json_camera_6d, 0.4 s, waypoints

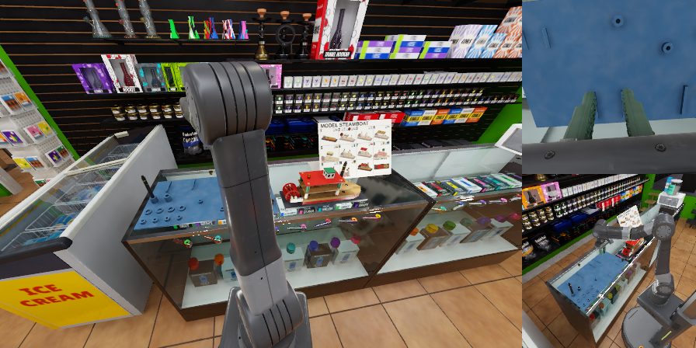R -157 -48 705, 1 81 59, -99 10 -12, 29. Head 4 36. Camera 579, 0 -81 -59
{"arm": {"position": [-0.157, -0.048, 0.705], "rotation": [0.156, 0.580, -0.799, -0.988, 0.100, -0.120], "gripper": 0.029}, "head": [0.069, 0.628]}

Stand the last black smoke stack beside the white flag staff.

{"arm": {"position": [-0.309, -0.041, 0.693], "rotation": [0.156, 0.580, -0.800, -0.988, 0.095, -0.124], "gripper": 0.029}, "head": [0.071, 0.628]}
